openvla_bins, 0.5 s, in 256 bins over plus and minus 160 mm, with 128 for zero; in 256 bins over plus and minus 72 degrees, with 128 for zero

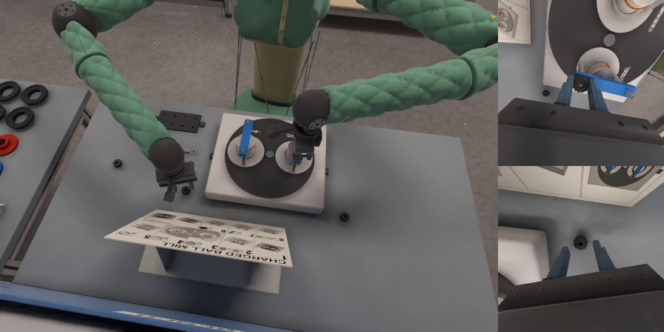R -212 67 923, 0 45 89, -98 18 -9, 44. L 141 -33 823, 0 45 89, 10 -89 45, 27. Base. Camera 903, 0 -45 -89

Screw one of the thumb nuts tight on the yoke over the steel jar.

128 128 128 128 128 128 102 128 128 128 128 175 222 0 128 128 128
